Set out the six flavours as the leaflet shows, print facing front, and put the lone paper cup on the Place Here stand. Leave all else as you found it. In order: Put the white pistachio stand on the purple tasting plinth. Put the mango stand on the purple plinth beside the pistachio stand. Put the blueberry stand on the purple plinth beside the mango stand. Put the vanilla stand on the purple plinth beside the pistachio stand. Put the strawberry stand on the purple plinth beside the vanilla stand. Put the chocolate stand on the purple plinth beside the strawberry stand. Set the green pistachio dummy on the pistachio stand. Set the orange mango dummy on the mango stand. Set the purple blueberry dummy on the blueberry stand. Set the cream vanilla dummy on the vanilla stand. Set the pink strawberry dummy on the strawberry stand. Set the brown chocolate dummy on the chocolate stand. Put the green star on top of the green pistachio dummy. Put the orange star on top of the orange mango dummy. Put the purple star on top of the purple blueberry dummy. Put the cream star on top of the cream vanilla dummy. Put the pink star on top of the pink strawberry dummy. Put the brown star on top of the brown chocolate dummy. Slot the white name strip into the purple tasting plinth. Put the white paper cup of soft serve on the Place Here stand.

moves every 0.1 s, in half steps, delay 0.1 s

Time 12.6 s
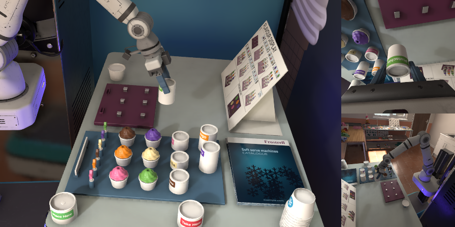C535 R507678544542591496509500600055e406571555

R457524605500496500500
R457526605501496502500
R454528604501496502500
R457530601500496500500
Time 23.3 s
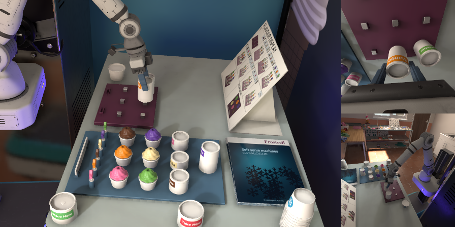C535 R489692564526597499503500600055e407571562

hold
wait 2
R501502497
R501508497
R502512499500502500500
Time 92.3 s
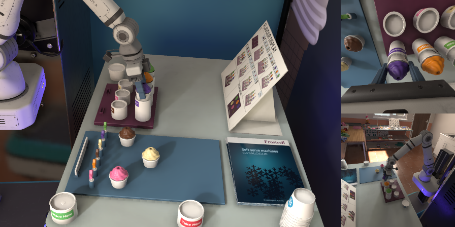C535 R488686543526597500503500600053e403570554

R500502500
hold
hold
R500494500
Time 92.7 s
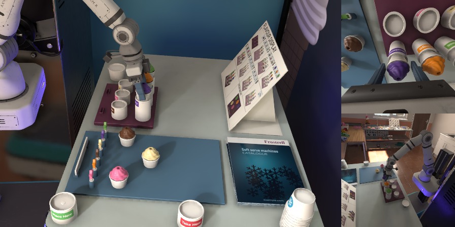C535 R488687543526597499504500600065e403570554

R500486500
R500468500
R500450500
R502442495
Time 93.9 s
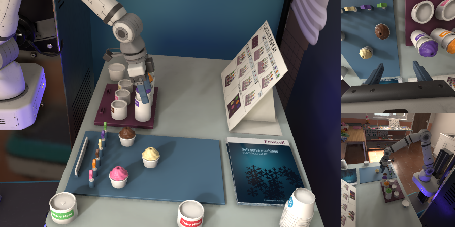C535 R493675515526597500503499600075e403571544

R517536393
R516542398
R513550402
R512554416
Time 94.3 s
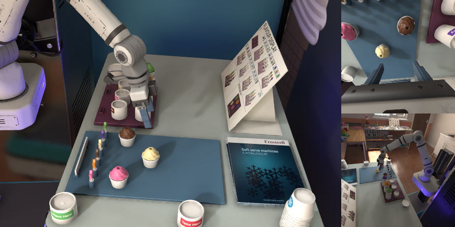C535 R496684494526597500503499600075e411578532

R510554433
R507546458
R504534478
R502520492
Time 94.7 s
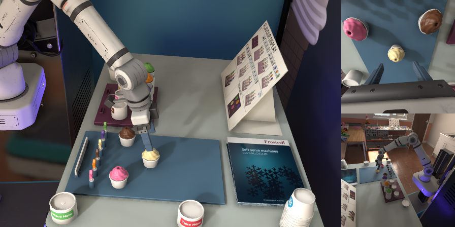C535 R497693484526597500503499600075e417584525

hold
hold
R498498501
hold
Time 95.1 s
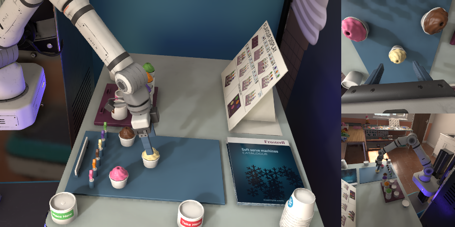C535 R497694484526597499503500600075e417585525

hold
hold
R500508500
R502518499
R502536499
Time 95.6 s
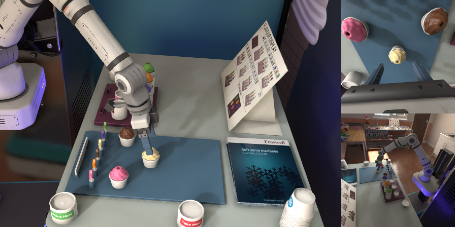C535 R497696484526597499503500600075e418586524

R504546498
R502550499
R502544499
R498534501
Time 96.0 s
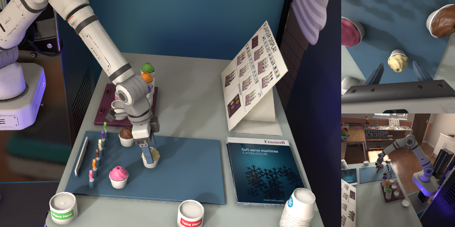C535 R498705484526597500503500600075e422590522

R498522501
hold
hold
R500500500
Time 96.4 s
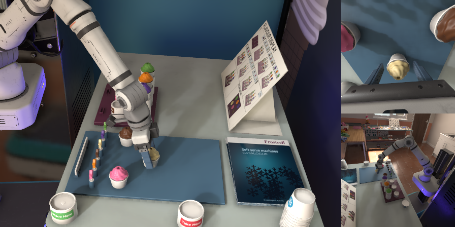C535 R498708484526597499503500600075e423591522

R500500500500500500473
hold
hold
hold
R500500500
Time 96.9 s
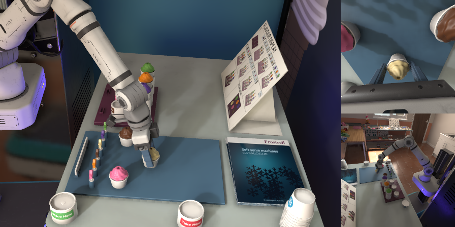C535 R498708484526597500503500600054e423591522

hold
hold
R500500500500500500495
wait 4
R500490500
R500476500
R499450503
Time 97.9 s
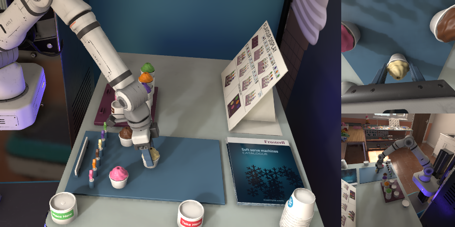C535 R498707484526597499503500600053e422590522

R497430506
R494410522
R489404542
R482406567
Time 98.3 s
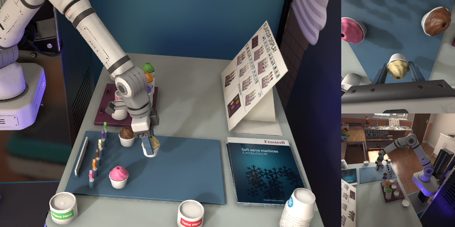C535 R497692487526597499504500600053e415582528

R477418583
R473432592
R472444599
R468454606
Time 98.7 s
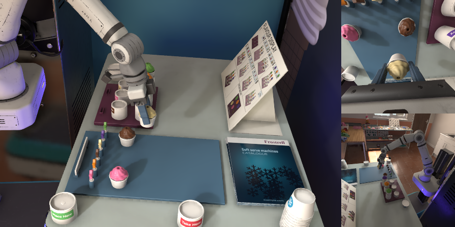C535 R492677504526597499504500600053e403572540

R469462610
R468470613
R468476613
R468484613
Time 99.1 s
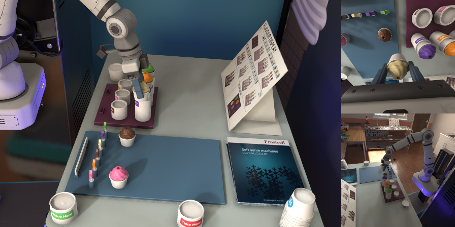C535 R486670526526597499504500600053e392566551

R466490614
R467498616
R467502616
R466510614
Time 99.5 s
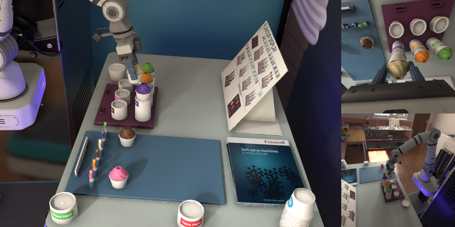C535 R479668549526597499504500600053e384563558

R468520613
R469532610
R471542607
R472560595
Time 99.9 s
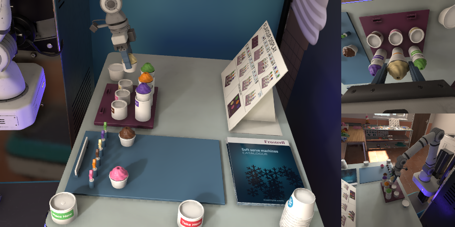C535 R473673571526597499504500600053e383563563

R476574581
R484580554501500502500
R492576532
R497558511
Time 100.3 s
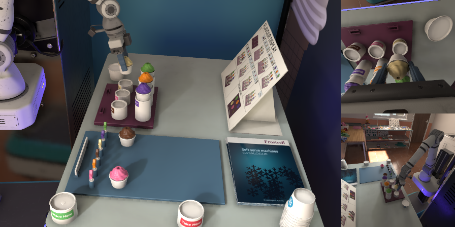C535 R469687586526597499504500600053e392565569

R497538504
R500516500
hold
R500500500
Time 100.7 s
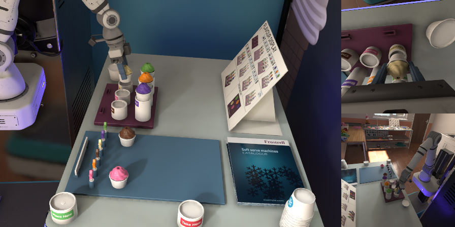C535 R469694587526597499504500600053e395567570

hold
hold
R500502500
R502506499
R502510499
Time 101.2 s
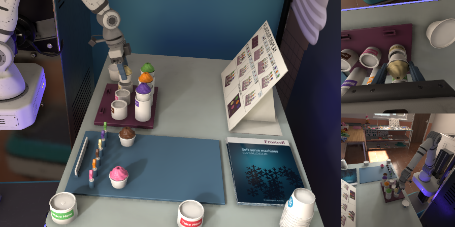C535 R469695587526597499504500600053e396567570

R502510499
R500510500
R500510500
R499510498
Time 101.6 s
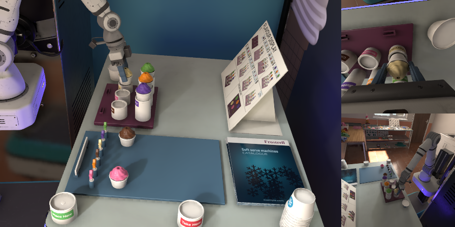C535 R469697587526597499504500600053e398568570

R499510498
R498508501
hold
hold
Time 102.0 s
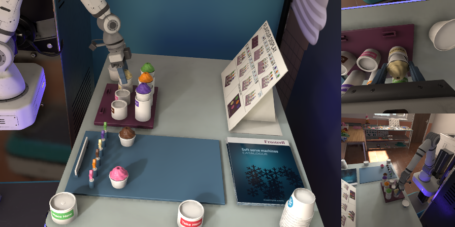C535 R469698587526597499504500600053e399568571

hold
R500502500500500500512
hold
hold
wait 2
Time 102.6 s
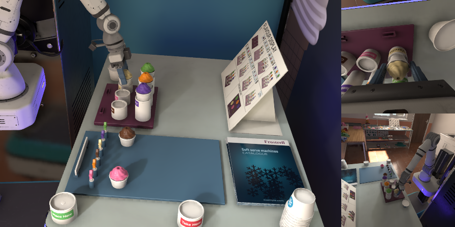C535 R469699587526597499504500600065e399568571

hold
R500494500
R500484500
R500468500
R500450500
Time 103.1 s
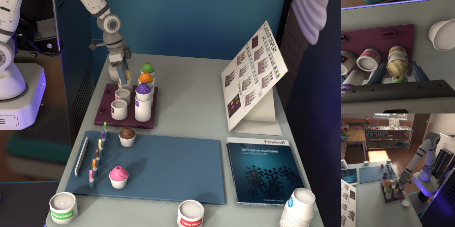C535 R469696587526597499504500600065e397567570

R501442493
R500446479
R503458455
R504472427
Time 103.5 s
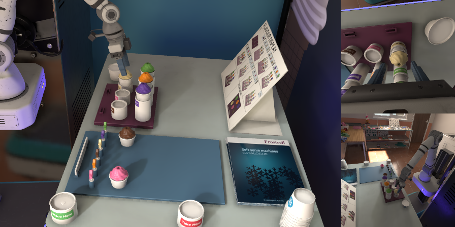C535 R469686584526597499504500600065e389564566

R506482406500500500510
R506490392
R507494387
R506498385
